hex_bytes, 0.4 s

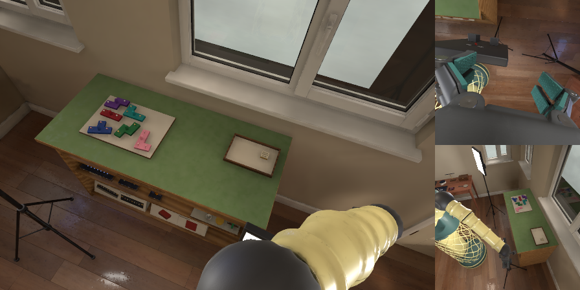R 389 809 203, 0 100 -1, 83 0 -56, 112. Base. Camera 1200, 5 82 57, 100 -6 0

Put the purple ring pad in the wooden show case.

B405267F9800800800002800800800
